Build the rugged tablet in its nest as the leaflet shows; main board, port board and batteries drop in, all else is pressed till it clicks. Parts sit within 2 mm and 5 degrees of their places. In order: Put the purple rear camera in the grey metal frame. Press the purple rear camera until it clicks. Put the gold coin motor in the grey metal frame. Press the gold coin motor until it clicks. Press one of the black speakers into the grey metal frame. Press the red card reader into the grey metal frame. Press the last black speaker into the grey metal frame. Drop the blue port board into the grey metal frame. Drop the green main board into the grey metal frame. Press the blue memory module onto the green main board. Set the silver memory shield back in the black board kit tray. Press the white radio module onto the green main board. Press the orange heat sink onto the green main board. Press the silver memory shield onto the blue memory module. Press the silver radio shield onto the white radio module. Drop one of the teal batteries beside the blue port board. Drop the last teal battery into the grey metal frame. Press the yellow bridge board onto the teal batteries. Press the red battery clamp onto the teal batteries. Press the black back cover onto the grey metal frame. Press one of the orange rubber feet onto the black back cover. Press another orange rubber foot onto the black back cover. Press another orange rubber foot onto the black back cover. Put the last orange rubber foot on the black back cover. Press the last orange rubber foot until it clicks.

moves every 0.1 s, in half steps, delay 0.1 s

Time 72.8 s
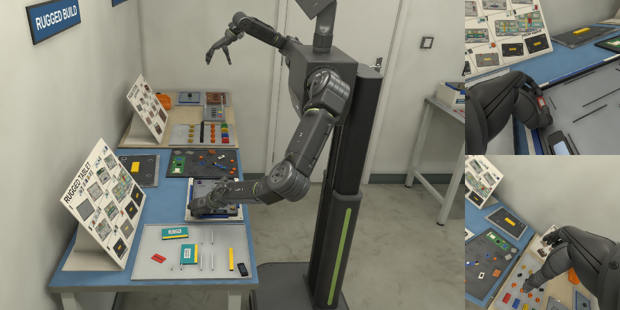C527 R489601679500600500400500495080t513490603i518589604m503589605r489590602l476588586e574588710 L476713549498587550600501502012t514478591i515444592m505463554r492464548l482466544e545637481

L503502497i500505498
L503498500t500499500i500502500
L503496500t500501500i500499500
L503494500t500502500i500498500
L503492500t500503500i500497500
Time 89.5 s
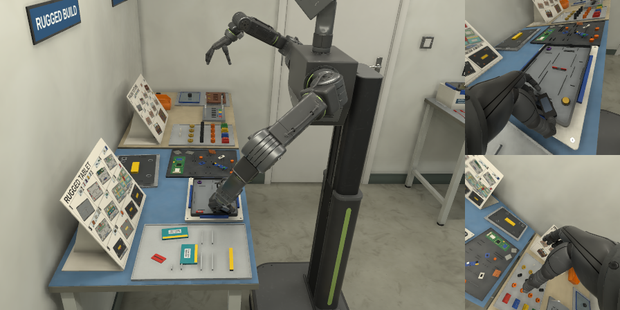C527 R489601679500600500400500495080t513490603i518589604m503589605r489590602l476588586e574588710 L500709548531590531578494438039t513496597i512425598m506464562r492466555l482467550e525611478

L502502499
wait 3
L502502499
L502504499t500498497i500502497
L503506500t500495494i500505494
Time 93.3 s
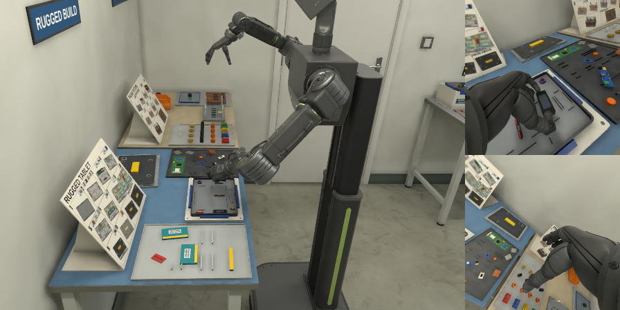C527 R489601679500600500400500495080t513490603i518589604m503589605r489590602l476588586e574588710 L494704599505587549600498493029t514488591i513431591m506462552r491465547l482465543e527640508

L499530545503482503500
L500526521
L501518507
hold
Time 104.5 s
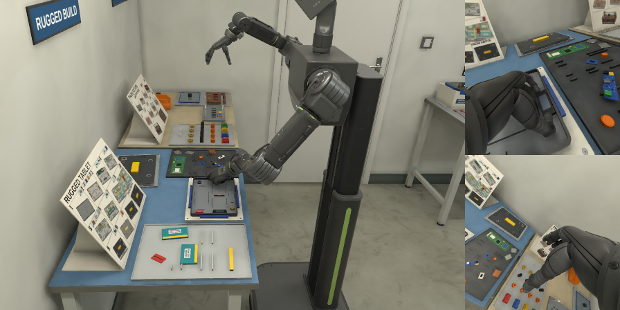C527 R489601679500600500400500495080t513490603i518589604m503589605r489590602l476588586e574588710 L492713607497587550600500507030t513490591i513432591m505464559r491467553l482467548e531646518

Lm500500497r500500498
Lr500500498l501500498
hold
L501498502m500499498r500499498l500499498
L503492500
L503488500
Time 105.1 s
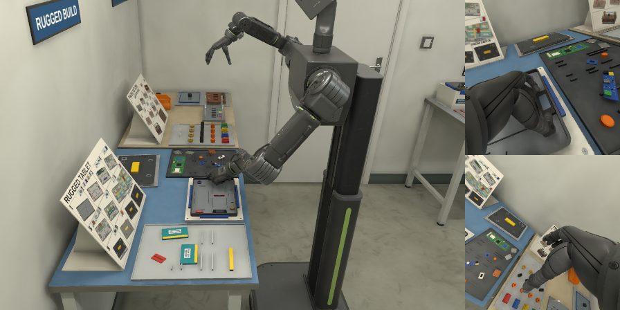C527 R489601679500600500400500495080t513490603i518589604m503589605r489590602l476588586e574588710 L492712607497587550600500507030t512490591i513432591m505463556r492466550l482466545e531646518

L503478500
L502470499t501495499i501505499m500500499r500499499l500499499
L503468495500502500500
L506472492500504500500
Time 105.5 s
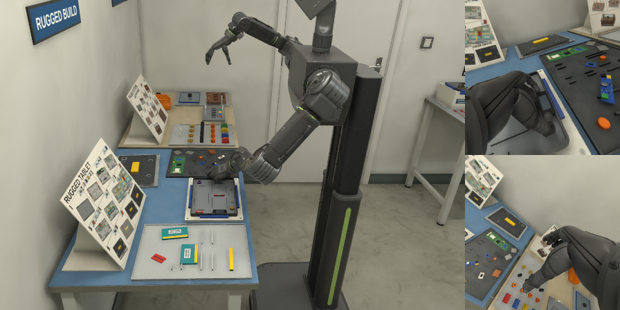C527 R489601679500600500400500495080t513490603i518589604m503589605r489590602l476588586e574588710 L492709607497587550600500506030t513490591i513432591m505463555r492465549l482465544e530645517

L506488492t500495499m500499498r500499498l500500499
L505506493
L503514497
L502514499
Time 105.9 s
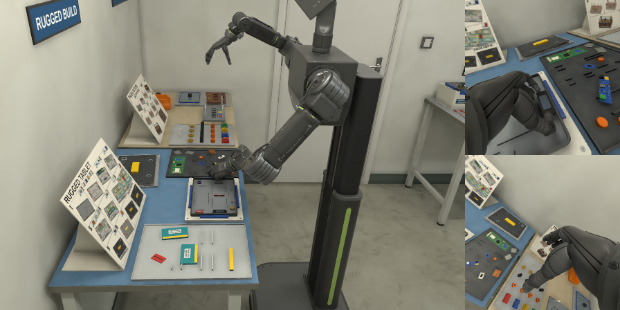C527 R489601679500600500400500495080t513490603i518589604m503589605r489590602l476588586e574588710 L493708606498587550600500505030t513490591i513432591m505462553r492464547l481465543e530645515

hold
L502504499
hold
hold
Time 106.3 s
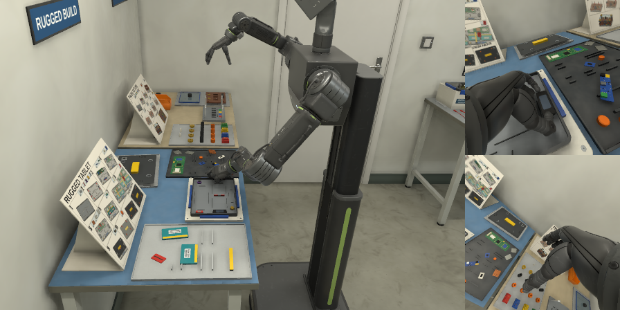C527 R489601679500600500400500495080t513490603i518589604m503589605r489590602l476588586e574588710 L493710606498587550600500505030t513490591i513432591m505462553r492464547l481465543e530645516

hold
L502500496
L502502493498500501500
L499506490493500504500e491494505
L497508490487500506500
L496510493487500506500
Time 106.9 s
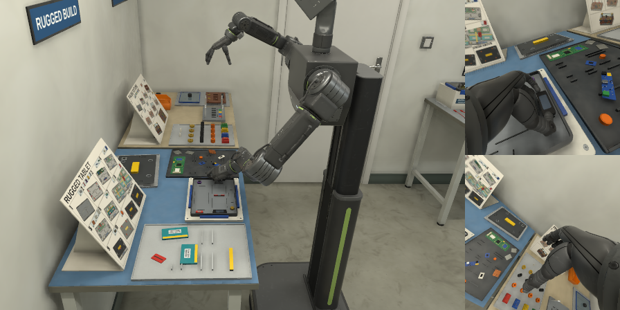C527 R489601679500600500400500495080t513490603i518589604m503589605r489590602l476588586e574588710 L493710605496588547600501505030t513490591i513432591m505462553r492464547l481465543e530645516

L499512496
L500510497
L502508499
hold
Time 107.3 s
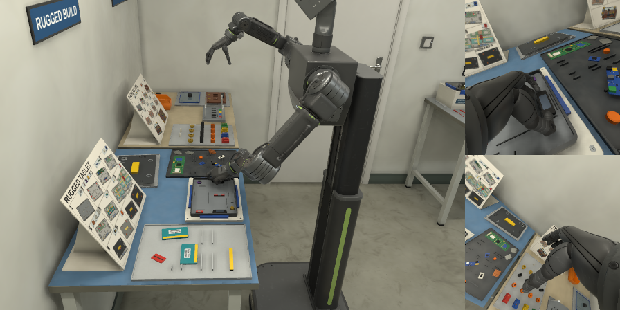C527 R489601679500600500400500495080t513490603i518589604m503589605r489590602l476588586e574588710 L492712605495590544600503505030t514490591i513432591m505462553r492464547l481465543e529645518

hold
hold
L503502500
L506502500
L508502504
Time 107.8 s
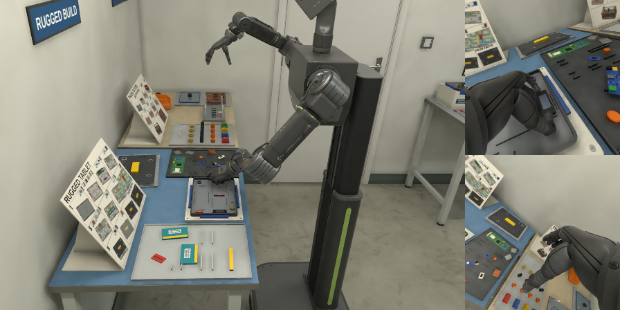C527 R489601679500600500400500495080t513490603i518589604m503589605r489590602l476588586e574588710 L492712605495590544600503505030t514490591i513432591m505462553r492464547l481465543e529645518

L511502507
L511502507
L511500507
L510500505503500497500
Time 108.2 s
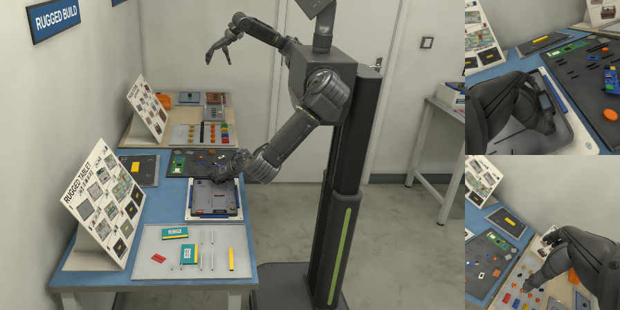C527 R489601679500600500400500495080t513490603i518589604m503589605r489590602l476588586e574589710 L493713606495590544600503505030t514489591i513431591m505462553r492464547l481465543e530645519

L510500505507500496500
L506502500512500495500
L503502497512502495500t499498499i501508499r500499500
L500504494510502497500
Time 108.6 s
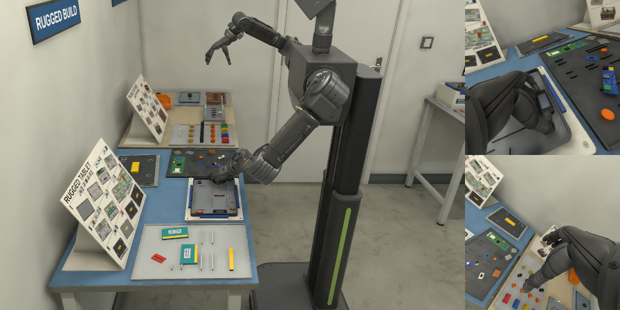C527 R489601679500600500400500495080t513490603i518589604m503589605r489590602l476588586e574589710 L493713606496588547600502505030t513488591i513429591m505462553r492464547l481465543e531646518

L499506496
hold
hold
hold
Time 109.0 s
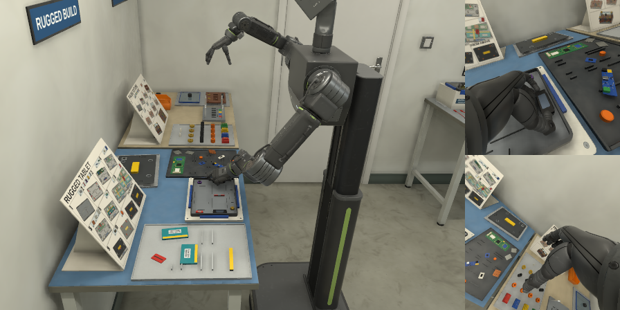C527 R489601679500600500400500495080t513490603i518589604m503589605r489590602l476588586e574589710 L493713606497587550600501504030t513488591i513430591m505462553r492464547l481465543e531646517

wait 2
L500502497t499498500i500505500
L502500499t500499500i500501500
L502498499t500501500i500499501
L502496499t499501500i500498502
L503492497t500502501i500497504
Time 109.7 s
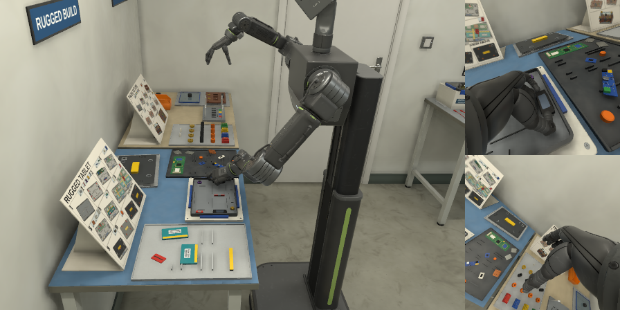C527 R489601679500600500400500495080t513490603i518589604m503589605r489590602l476588586e574588710 L493713606498587550600500504031t513489591i513430592m505462553r492464547l481465543e531646517

L502482496t500499500i500501499
L503468495t501500500m500501502r500500501l500500501
L504452492t500500499i500503497m500501505r500502503e483482480
L503434482500500500500m500502506r500502506l501502504e477474467
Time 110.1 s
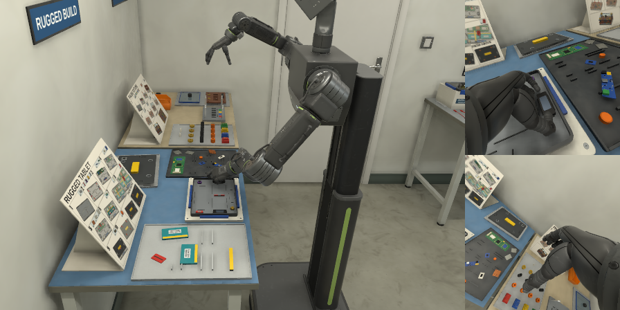C527 R489601679500600500400500495080t513490603i518589604m503589605r489590602l476588586e574589710 L493709606498587550600500504030t513489591i513431591m505463555r492464548l481465544e530645515

L503420463m500501506r500501503l501501503e476464450
L504416436497500500500m500500505r500500502l501502503e482458426
L506418408494500500500r500500502l501501502e490450404
L505422386494500500500i500500501l500501502e498444389
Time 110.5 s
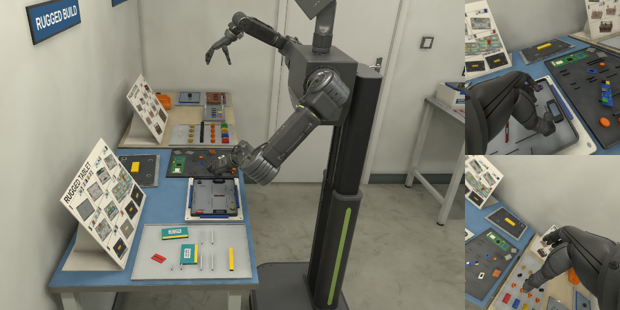C527 R489601679500600500400500495080t513490603i518589604m503589605r489590602l476588586e574588710 L493697598498587549600500505030t513490591i513431591m505463561r492465552l482467547e527639505

L505428373494500500500m500500501e507436381
L502432365494500500500r500500502l500500501e517430378
L500434364494500500500l500500501e527422380
L500434364494500500500
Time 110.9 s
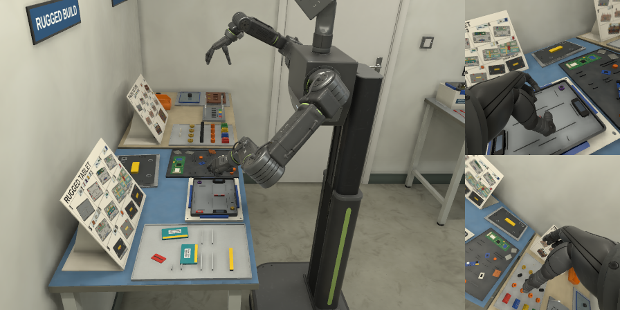C527 R489601679500600500400500495080t513490603i518589604m503589605r489590602l476588586e574589710 L494686578497589546600500505030t513490591i513431592m505463562r492466555l482468549e529629487

L503434364493500498500r500501501
L503432364492500499500
L503430364
L505430363493500501500e576400404
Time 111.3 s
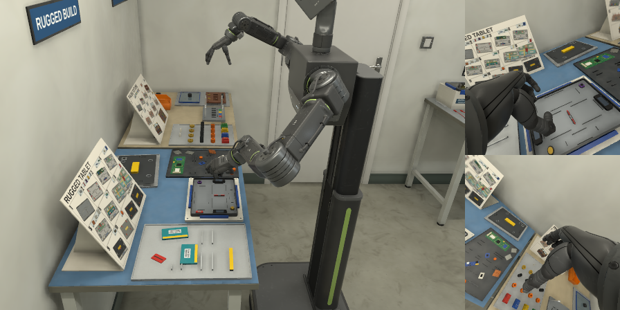C527 R489601679500600500400500495080t513490603i518589604m503589605r489590602l476588586e574588710 L494676558498591542600500505030t513490591i513431592m505463562r492467556l482468549e537616470

L506430361494500500500
L509430362494500500500
L509432362494500500500
L510434363494500500500
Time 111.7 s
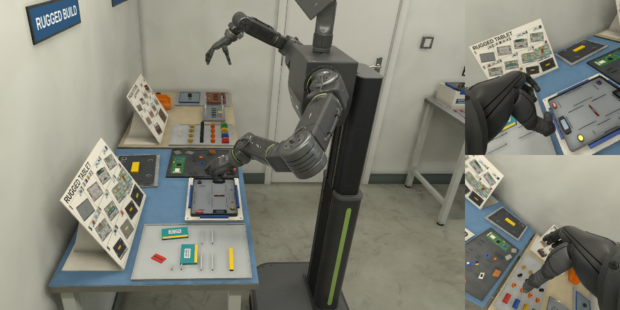C527 R489601679500600500400500495080t513490603i518589604m503589605r489590602l476588586e574588710 L495666537498592539600500505030t513490591i513431592m505463562r492467556l482468549e552601457

L510434366493500501500
L508434367494500500500
L506434367493500501500
L504434366494500500500
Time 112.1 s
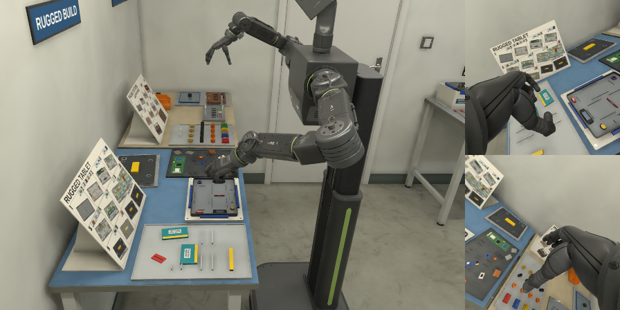C527 R489601679500600500400500495080t513490603i518589604m503589605r489590602l476588586e574588710 L496656516498593536600500505030t513490591i513431592m505463562r492467556l482468549e571590451

L503436367494500500500
L504440374494500500500
L504444384494502500500e574478503
L506450401494502500500
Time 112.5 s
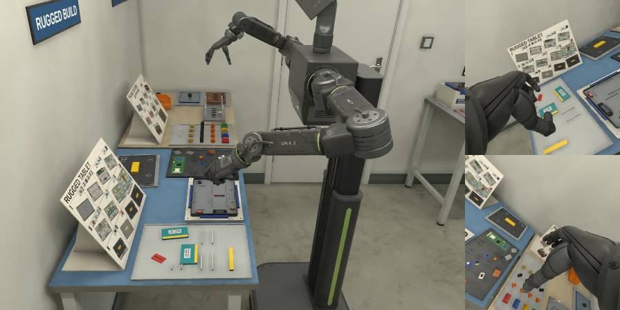C527 R489601679500600500400500495080t513490603i518589604m503589605r489590602l476588586e574588710 L496647496499594533600500505030t513490591i513431592m505463562r492467556l482468549e585584451

L504456418
L502466438497500500500
L502476456
L504486473
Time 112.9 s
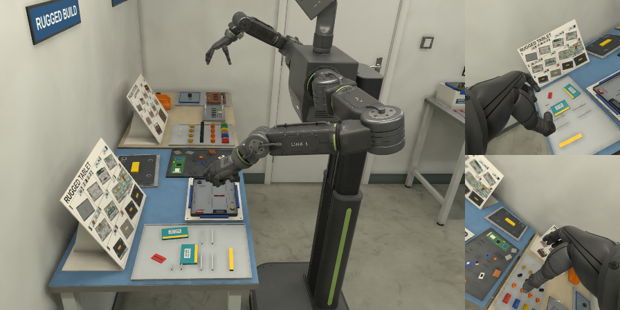C527 R489601679500600500400500495080t513490603i518589604m503589605r489590602l476588586e574588710 L497641485499595531600500504030t513490591i513431592m505463562r492467556l482468549e590583452

L502492487498500501500
hold
L502498499
hold
hold
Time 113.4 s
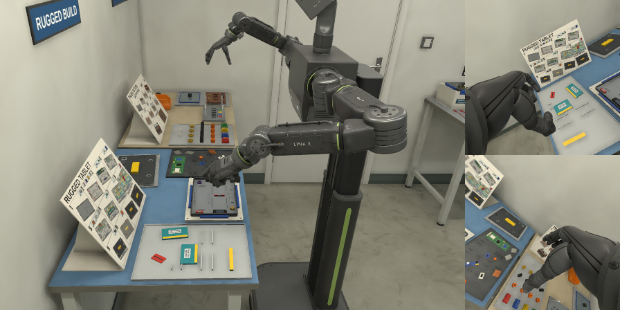C527 R489601679500600500400500495080t513490603i518589604m503589605r489590602l476588586e574588710 L497641483498595531600500504030t513490591i513431592m505463562r492467556l482468549e591582452

Rm500499500
Ri498500500m500487500r500493501l500499501
Ri497500500m500460488r500468497l501483506
Ri496500500m501453471r501447476l505456499
Ri497500500m502463460r502453458l506447476
Ri498500500m502483468r502475460l504463460
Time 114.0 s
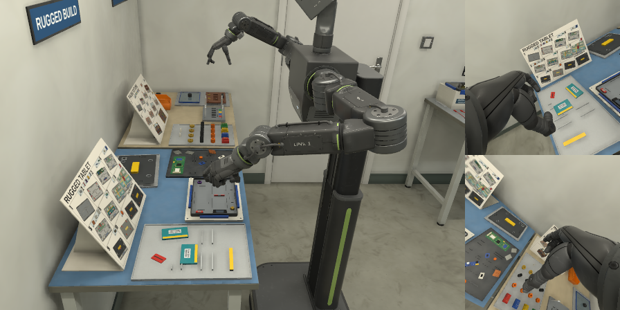C527 R489601679500600500400500495065t513490603i514589604m504546587r491547591l479558591e574588710 L497641483499595531600500504030t513490591i513431592m505463562r492467556l482468549e591582452

Rr500495476l501487465
Rr500499493l500499484
Rm500500498r500500495l501500496
Rr501500498l501500498 B500500505
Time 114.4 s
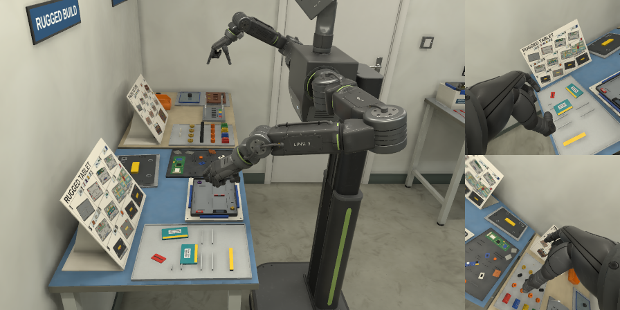C527 R489601679500600500400500495060t513489603i513589604m505536563r491533559l482533552e574588710 L497641483499595531600500504030t513490591i513431592m505463562r492467556l482468549e591582452

B500500518
Rr500500499 B500499536
B500499552
B501499562
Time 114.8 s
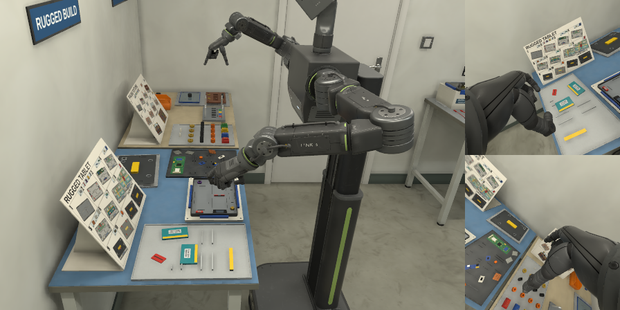C527 R483601672500600500401500489061t513489603i513589604m505537562r492534556l482533550e563588708 L503641477496595531599500511030t513490591i513431592m505463562r492467556l482468549e603582453

B501500564
B500499558
B500499544
B500500526
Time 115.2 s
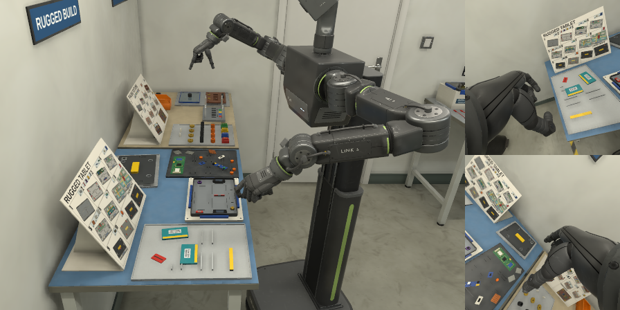C527 R468601652500600500404500472061t513489603i513589604m505537562r492534556l482533550e542588702 L522641464491595530596500528030t513490591i513431592m505463562r492467556l482468549e623582457

hold
hold
hold
R506510500500504500500t500505501i500495501 B500500501
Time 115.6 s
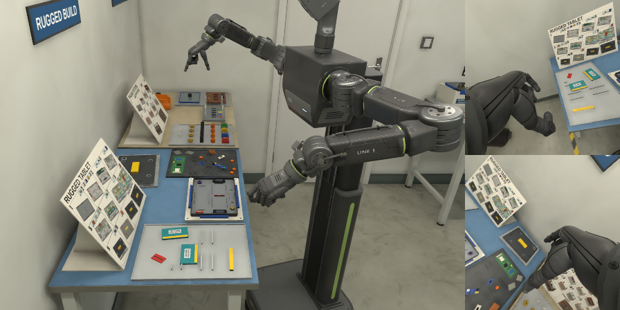C527 R467601648500600500405500469061t513489603i513589604m505537562r492534556l482533550e540588701 L526641462490595529595500531030t513490591i513431592m505463562r492467556l482468549e625582457

R508524501499508498500t500509500i499490498
R516546500496514498500t500511496i500489496e520522502
R523570499495520497500t500513490i500488489e528536502
R531598497492530496500t500512487i500489488e542546504
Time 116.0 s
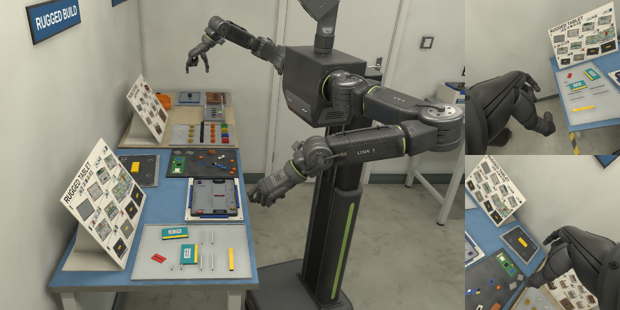C527 R467606648501600499404501473044t513500602i513577602m505537562r492534556l482533550e542591701 L526641462490595529595500531030t513490591i513431592m505463562r492467556l482468549e626582457

R537622495490538495500t500511490i500490491e548556501
R542638494489542496500t501511494i501490496
R543646495489544496500t501510498i501490499e557558496
R544650497489544496500t501512499i501489500e559558495
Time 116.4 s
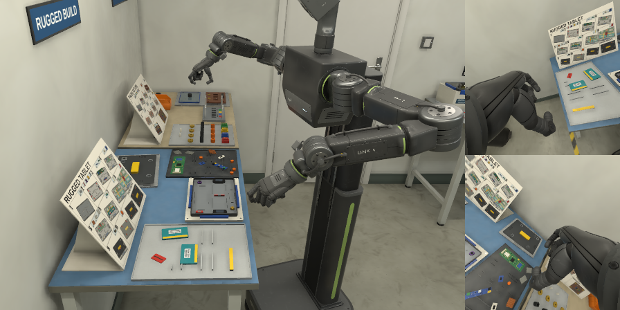C527 R472624647503600494400502492024t513514591i513564591m505537562r492534556l482533550e550599701 L526641462490595529595500531030t513490591i513431592m505463562r492467556l482468549e626582457

R546650498487544498500t500504499i501496499m500500499r500500499e555552490
R547648497487546498500t499496500i500499500m500499500e552562485
R549646496487546498500t500499500i500498500e550564482
R547648494489546499500m500500501
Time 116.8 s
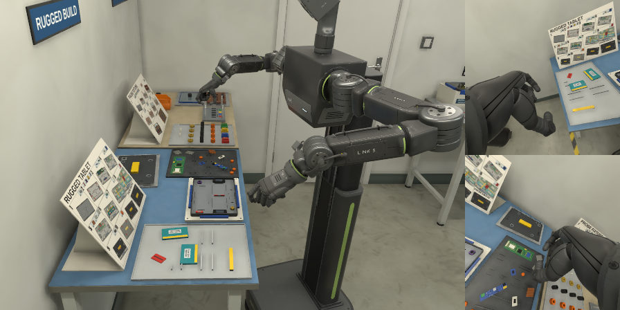C527 R479647647502599487401504516016t513518590i514557591m505536562r492534555l482533550e559608700 L526641462490595529595500531030t513490591i513431592m505463562r492467556l482468549e626582457

R547650494487544500500t501503500
R547650497487544500500t501504500
R547650497487546500500t500504499i500496499m500500499
R549650496488546502500t501512496i502488495m500500498r500501498l500500498e566592439
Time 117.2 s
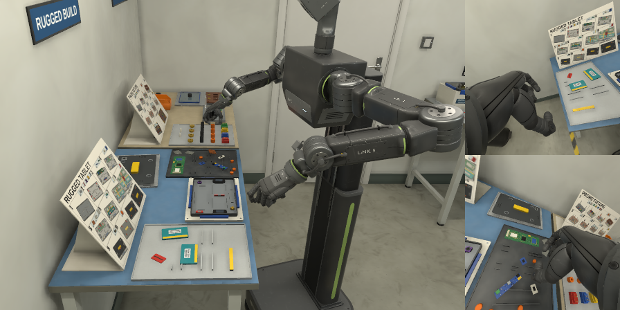C527 R486670646499598480408506539011t514521590i514555591m505537563r492533555l482533550e566620695 L526641462490595529595500531030t513490591i513431592m505463562r492467556l482468549e626583457

R549648496488544502500t500501500i500499500m500500499r500500501l500500501e570590428
R546638493490542503500t500499501i499504501m500500501r500500501l500500501e569584424
R540624492490538503500l500500501e562574424
R532600491493530504500
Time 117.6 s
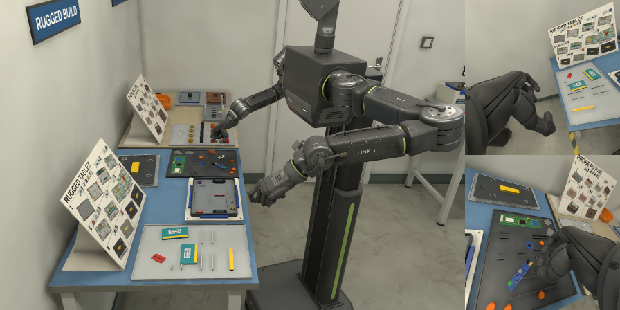C527 R492692646492597476420509559007t514525590i515553591m505536562r492534556l482533550e577633684 L526641462490595529595500531030t513490591i513431592m505463562r492467556l482468549e626582457

R525576495494522502500
R516550497497514503500
R512532498498510501500
hold
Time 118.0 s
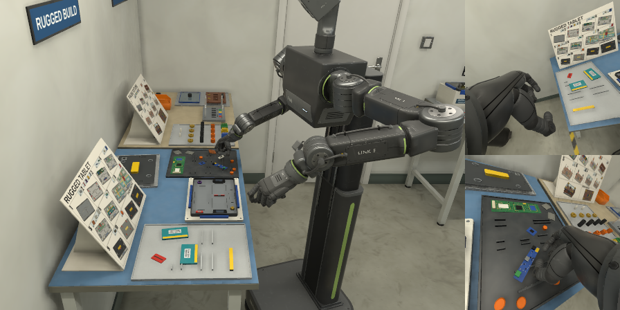C527 R496704644488596474427509568009t514524590i514555591m505536563r492534556l482533550e581639677 L526641462490595529595500531030t513490591i513431592m505463562r492467556l482468549e626582457

hold
hold
R501500502
hold
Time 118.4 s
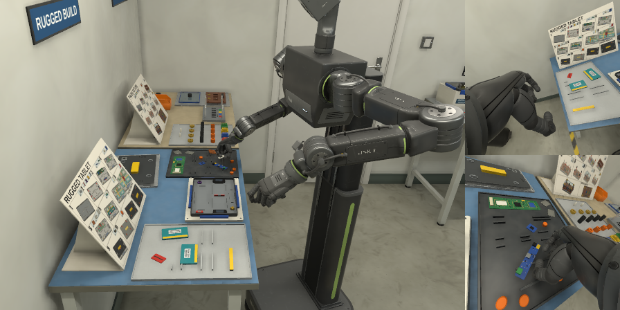C527 R496705644487596474428509569009t514524590i514555591m505536563r492534556l482533550e582639676 L526641462490595529595500531030t513490591i513431592m505463562r492467556l482468549e626582457

hold
R501500502
hold
R503500503
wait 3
R492506496
R485512492
R474522485
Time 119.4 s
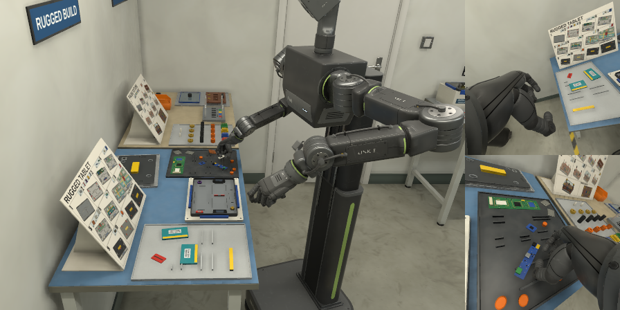C527 R496706644487596474428509569009t514524590i514555591m505536563r492534556l482533550e581640675 L526641462490595529595500531030t513490591i513431592m505463562r492467556l482468549e626582457

R470530480
R475534482
R485534489
R493528495
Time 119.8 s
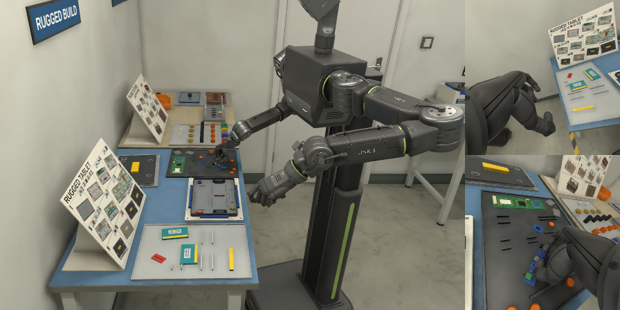C527 R492711641487596474428509569009t514524590i514555591m505536563r492534556l482533550e578644672 L526641462490595529595500531030t513490591i513431592m505463562r492467556l482468549e626582457

R497520500
hold
R501506502
hold
